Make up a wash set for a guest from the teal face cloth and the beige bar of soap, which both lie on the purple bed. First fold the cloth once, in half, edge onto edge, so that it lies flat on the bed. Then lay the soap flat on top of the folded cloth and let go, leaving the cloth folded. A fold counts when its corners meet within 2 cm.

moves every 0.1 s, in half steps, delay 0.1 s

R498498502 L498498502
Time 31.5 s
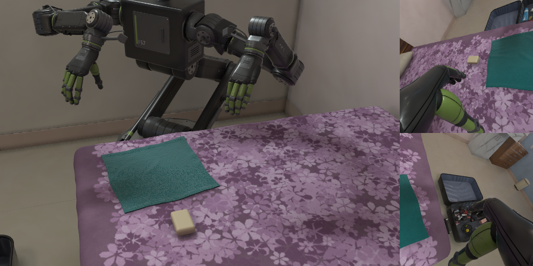C533 R415658553500600501451500413096t515488623i521606624m504606625r487607622l472604602e368625623 L530655535500600501550499587096t515512623i521394624m504394625r487393622l472396602e578656597

Lm500502500
Li498500500m500519499r500511501l500502501
Li496500500m500544485r500542494l502524507
Li495500500m502555462r502563467l506554496
Lm502540457r503550448l507560468
Li498500500m502516470l505537455
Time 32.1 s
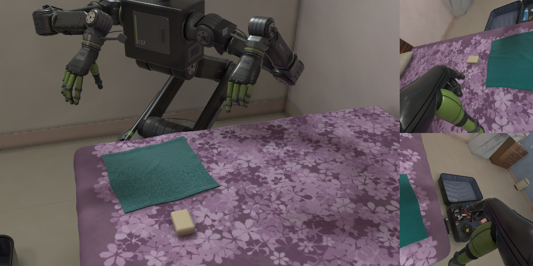C533 R415658553500600501451500413096t515488623i521606624m504606625r487607622l472604602e368625623 L530655535500600501550499587073t515512623i516395624m505453590r489457590l477451597e578656597

Lm501504488l501510465
Lm500501494l500500486
Lm500500495r500499495l500499495
Rm500498500 Ll500499497
Ri498500500m500481499r500489501l500498501 Lr500500498l501500498
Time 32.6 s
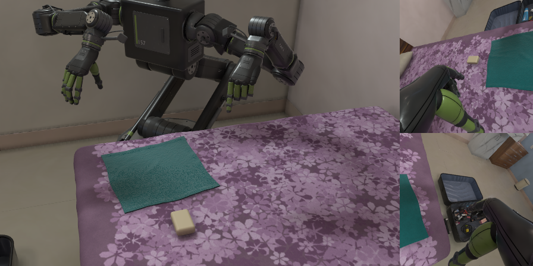C533 R415658553500600501451500413096t515488623i521606624m504604625r487606622l472604602e368625623 L530655535500600501550499587072t515512623i515394624m506456574r490460567l478461560e578656597

Ri496500500m500456485r500458494l502476507 Lr500500499
Ri495500500m502445462r502437467l506446496
Rm502460457r503450448l507440468
Ri498500500m502483470l505463455
Rl501490465
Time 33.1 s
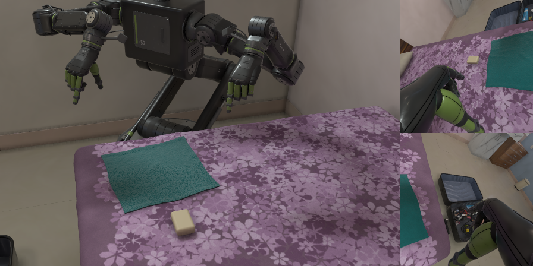C533 R415658553500600501451500413071t515488623i516604624m506544582r490539574l479538576e368625623 L530655535500600501550499587072t515512623i515394624m506456574r490460566l479461560e578656597

Rm500499494l500500486
Rm500500495r500501495l500501494
R500500500
R502500500500502498500
R506502500498504494500
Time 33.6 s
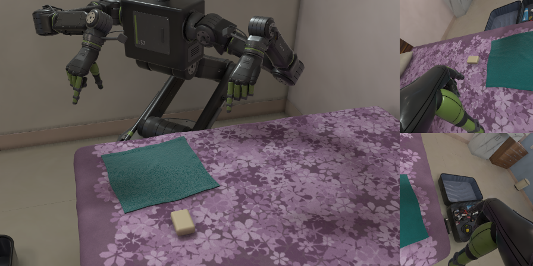C533 R415658553501600501450501413072t515488623i515606624m506543574r490540566l479539560e369625623 L530655535500600501550499587072t515512623i515394624m506456574r490460566l479461560e578656597

R510506498498508490500
R514508498498512486500e504504496
R518510498496514484500e506498496
R520512496496518480500e506500496
R526514497497522476500e506510494
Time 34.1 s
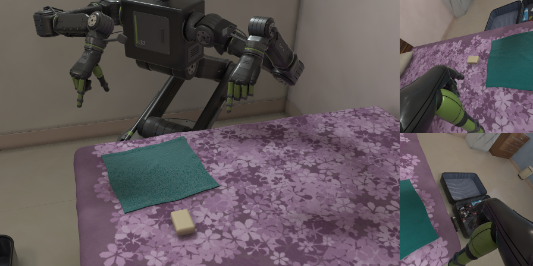C533 R420661552514599498441506419072t515488623i515606624m506543574r490540566l479539560e370626622 L530655535500600501550499587072t515512623i515394624m506456574r490460566l479461560e578657596

R528514495497526472500e508510492
R532518495499528470500e512508490
R536520495499530468500e510510492
R538520495499534464500e512512490
R538520495501538462500e510512492
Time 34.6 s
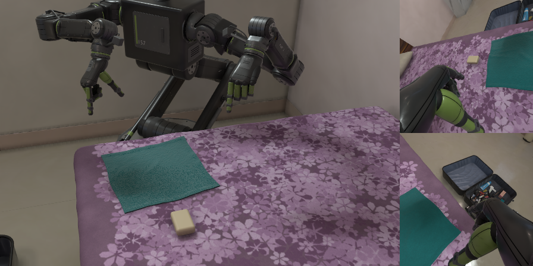C533 R431666550540591489425525438072t515488623i515606624m506543574r490540566l479539560e372629620 L530655535500600501550499587072t515512623i515394624m506456574r490460566l479461560e578656597

R538522497503542460500e510512492
R540522497505546460500e514512490
R540522497507548458500e514516490
R540522499509552458500e518516488
R540522499513554458500e516514488
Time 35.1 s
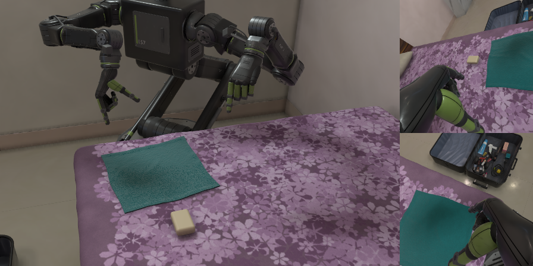C533 R443672548562572470422558476072t515488623i515606624m506543574r490540566l479539560e375633618 L530655535500600501550499587072t515512623i515394624m506456574r490460566l479461560e578656597

R540526501515556456500e516518490
R540526503517558456500e514516492
R538526507521560458500e518516490
R536526509525562461500e516516492
R536526511527562461500e516514492
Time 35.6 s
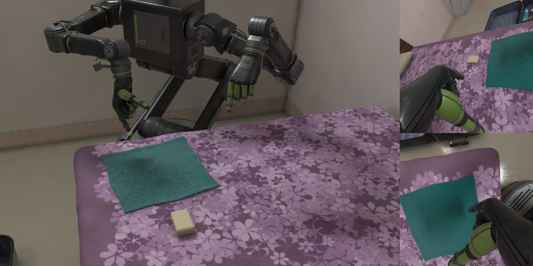C533 R454679548563555445452583527072t515488623i515606624m506543574r490540566l479539560e380637616 L530655535500600501550499587072t515512623i515394624m506456574r490460566l479461560e578656597

R536528513529562463500e518520492
R534528515531560465500e518518492
R534528519533560465500e514514494
R534526521535560467500e518516492
R536524523537558471500e520514492
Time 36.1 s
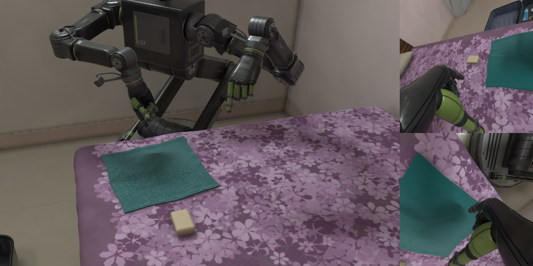C533 R464688553541558430513573567072t515488623i515606624m506543574r490540566l479539560e384642614 L530655535500600501550499587072t515512623i515394624m506456574r490460566l479461560e578656597

R533524525537556473500e520514492
R533522525539556475500e516518496
R533520527539552477500e518514494
R531518527536548479500e514512496
R531514527536546481500e514510496
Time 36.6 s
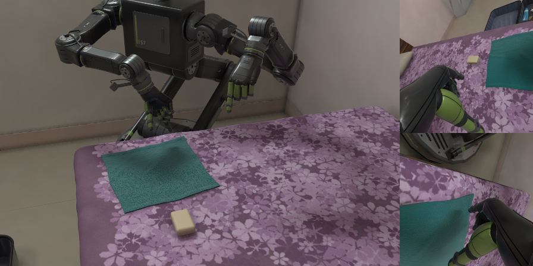C533 R472694559522574437557543570072t515488623i515606624m506543574r490540566l479539560e388645613 L530655535500600501550499587072t515512623i515394624m506456574r490460566l479461560e578656597

R529512525534542483500e514510496
R527510525532538485500
R526508521530534487500
R524506521528530487500
R522504518526526489500
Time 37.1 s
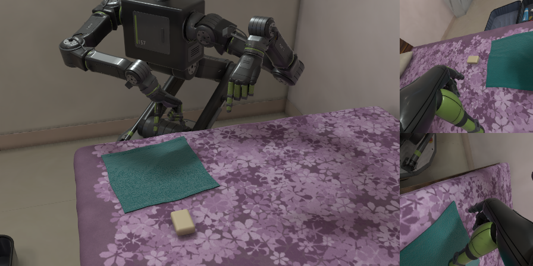C533 R479697566514589456583514554072t515488623i515606624m506543574r490540566l479539560e391649612 L530655535500600501550499587072t515512623i515394624m506456574r490460566l479461560e578656597

R518502516522522490500
R516502512518518494500e510498496
R512502510514516494500
R508498506510512496500
R504498506506506498500
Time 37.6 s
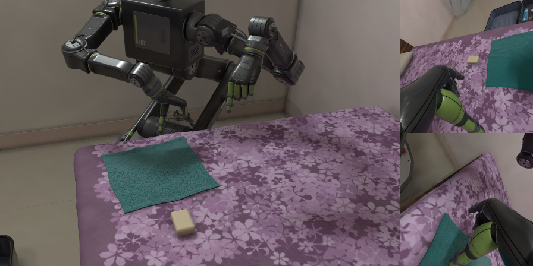C533 R483698570513594469592501540072t515488623i515606624m506543574r490540566l479539560e393649612 L530655535500600501550499587072t515512623i515394624m506456574r490460566l479461560e578656597

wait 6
R498498502
hold
hold
R498498500t500501500i500499500 L498500498500502500500t500499500i500501500
R498500500t500512501i500489501 L490512490500508500500t500488501i500511501
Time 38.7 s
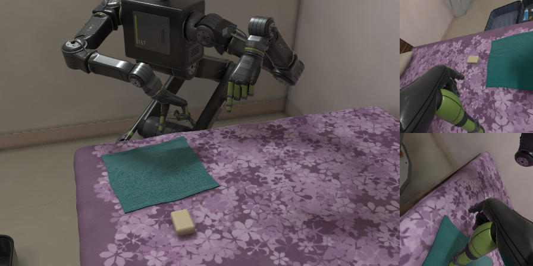C533 R484698570513594470592500540072t515488623i515605624m506543574r490540566l479539560e393650612 L530655535500600501550499587072t515512623i515395624m506456574r490460566l479461560e578656597

R498504500t500514501i500487501 L478530480500516500500t500488501i500513501
R498508498502500500500t500515501i500485501 L465552467500526500500t500485501i500515501
R500510498t500513500i500486500 L459570457498532500500t500487500i500514500
R500512498t500513500i500487500 L459580455498532500500t500487500i500513500
R498514500t500513500i500488500 L457584457498532500500t500487500i500512500
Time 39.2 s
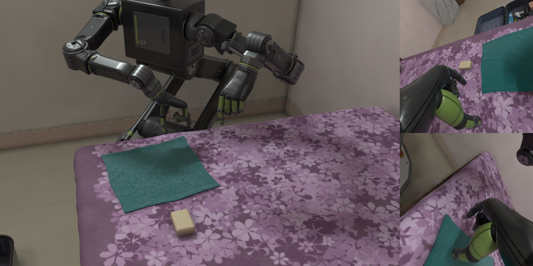C533 R483701570513595471592500540038t515510624i515582625m506543574r490540566l479539560e393651612 L521671525501600501569499572039t515491624i515418625m506456574r490460566l479461560e578654595

R498512500t500511500i500488500 L457586459498532500500t500488500i500512500
R498512498500500498500t500509500i500495500 L461582463498530502500t500490500i500505500e499432474
R500510500t500502500i500495500 L473566471498524502500t500493500i500504500e499396474
R500506500t500502500 L484546480498518502500t500498500i500503500e487364472
R500504500 L486538482496514502500t500499500e469386463
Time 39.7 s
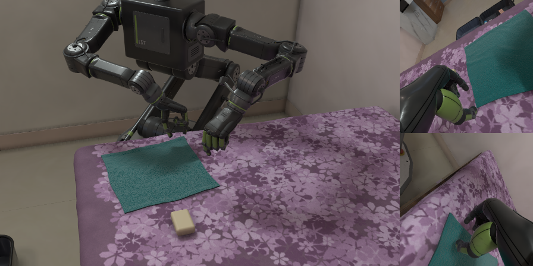C533 R483704569513595471592499540021t515521624i516572625m506543574r490540566l479539560e394653613 L513689517500600501584499554020t515477624i516428625m506456574r490460566l479461560e577630588

R498504502t501512498i501489498m500500498r500500498l500500498 L482540482496514500500t501491498i501511498m500500498r500499498l500499498e459436457
R498506500t500505499i500495499m500501500r500500499l501500500 L480546482498516500500t500495499i500504499m500500499r500500499l500500499
R500508500t501511498i501490498m500500498r500501498l500500498 L478554482500518502500t500501500i499498500m500500501r500500501l500500501
R500506500t499495501i499506501m500500501r500500501l500500501 L482548486500514502500r500500501l500500501
R500504502 L486536492
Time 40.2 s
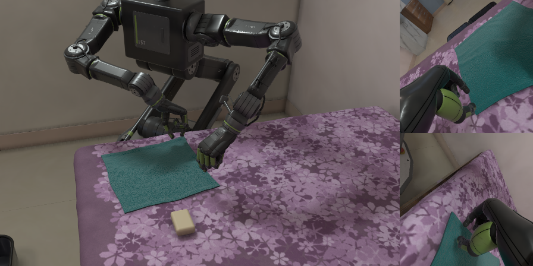C533 R483706569513595471592499540007t516531623i516562624m506543572r490540565l479539558e394654613 L509703512500600501591499541014t515474624i516432625m506456574r490460566l479461560e566622576

R500502502m500500502 L492520496
hold
hold
hold
hold
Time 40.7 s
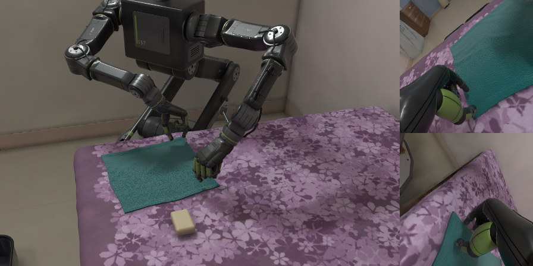C533 R483707569513595471592499540018t515523624i515570625m506543574r490540566l479539560e394655613 L508707511500600500592500540018t515476624i515431625m506456574r490460566l479461560e564622574

hold
hold
L498494504
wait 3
R504506502 L502506504
R510518500498502500500 L504520506
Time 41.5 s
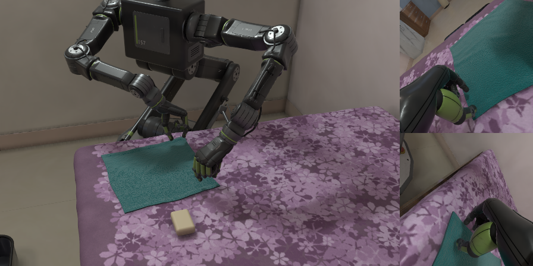C533 R484707569513595471592499540018t515523624i515570625m506543574r490540566l479539560e395655613 L508707511500600500592500540018t515476624i515431625m506456574r490460566l479461560e564623575

R510524500 L502524504
R504520500 L500520502
R500512502 L498514502498500500500
R500508502
R500506500t501501500 L500502502
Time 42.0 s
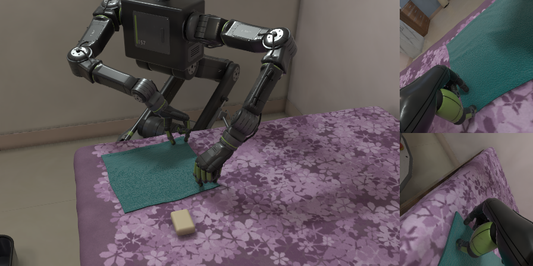C533 R485711569513594470592500539018t514523624i515569625m506543574r490540566l479539560e396657613 L508712512500600499592500540018t515476624i515431625m506456574r490460566l479461560e564624574

R498504500 Li500499501
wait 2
Ri499501501
Rt501502500 Li499498500
Ri499500500 Lt499500501i499501500
R498502500t501505500i500494500 Lt500496500i500505500
R496502500 L498502502t500495500
R496502498t501506500i501493500 L496502500t500494500i501506500
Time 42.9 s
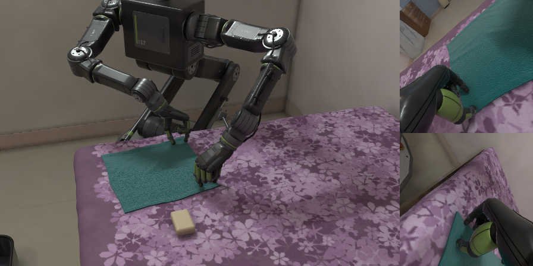C533 R485711569513594470592500539016t514524625i515568626m506543574r490540566l479539560e396657613 L508712512500600499592500540017t515476625i515433626m506456574r490460566l479461560e564624574

R494502498t500506500i501492500 L494502500i501507500
R494502500t500506500i501492500 L494502500t500494500i501507500
R492502500t500506499i501491499 L496502502t500493499i501507499
R492504498t501507500i502490499 L496502502t500493499i501508499
R492502498i501491499 L496502502t500493499i500507499
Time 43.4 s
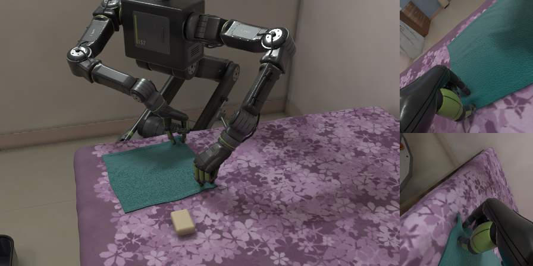C533 R484711568513594470592500539006t514530625i515559626m506543574r490540566l479539560e395657613 L507712511500600499592500540007t515470625i516440626m506456574r490460566l479461560e563624573

R492502498500500502500t501506500i501491499 L496502500i500506500
R492502498t500507499i500497499 L496502500t500495500i501506500
R492502500t500507499 L496502500t500494500i501506499
R492502498t501507499 L494502500t500499500i501507498
R492502498t501507499 Lt501484495i502515495m500500498r500500499l500500499
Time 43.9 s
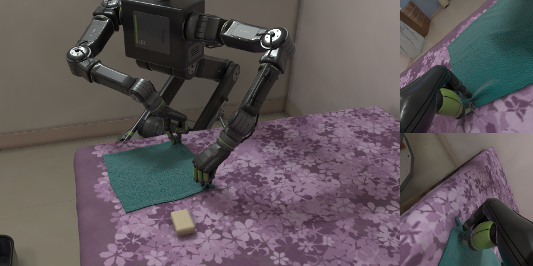C533 R483711568513594470592500539000t514536625i516554626m506543574r490540566l479539560e395657613 L506712511500600499592500540000t515468626i517450625m506456574r490460566l479461560e562624572

Rt502510497i502488496m500500499 L498500500t503469488i505525487m500500497r500500497l500500497
R496504500t503523491i505475489m500500497r500500497l500500498 Lt505460481i507532480m500500497
Rt505534484i508464481l501500497 Lt504461482m500500497r500500497l501499497
Rt505535482i508463479m500500497r500500497 Lm500500497r500500497l501499498
Rm500500497r500500497l501501497 Lt504461482m500500497l501499498
